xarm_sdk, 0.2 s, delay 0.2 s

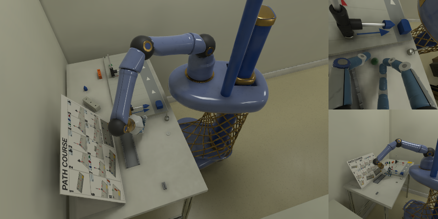R 351 280 39, -24 -63 -74, -94 35 1, 22, tips 0 -41 147, 7 3 146, -7 4 146. Base. Camera 207 883 868, 4 -64 -77, -100 -4 -1
arm.set_servo_cartesian([351.1, 280.1, 39.4, 179.3, -42.4, -109.9])
arm.set_gripper_position(130)
arm.move_thumb(0.0, -41.1, 146.6)
arm.move_index(6.8, 3.1, 145.8)
arm.move_middle(-7.2, 3.6, 145.8)
base.move(0.0, 0.0, 0.0)

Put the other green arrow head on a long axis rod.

arm.set_servo_cartesian([351.4, 280.3, 29.8, 179.9, -42.2, -110.3])
arm.set_gripper_position(116)
arm.move_thumb(0.0, -40.6, 146.5)
arm.move_index(5.9, 3.3, 145.3)
arm.move_middle(-5.6, 3.4, 145.0)
base.move(-0.1, 0.0, 0.0)
